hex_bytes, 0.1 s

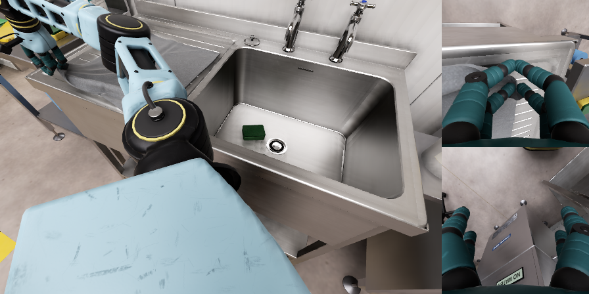R 428 268 -177, 0 100 0, -34 0 94, 112, tips 19 -66 131, 19 66 131, -19 66 131, -19 -66 131. L -520 341 560, -27 95 17, -87 -31 38, 0, tips 19 5 131, 19 -6 133, -19 -7 133, -19 10 132. Camera 1302, 0 80 59, 100 0 0

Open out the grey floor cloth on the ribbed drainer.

8008008008008008000008008008008008008008008008008008008008088068167EE7FE806FFF800800800800800800800800800800800800
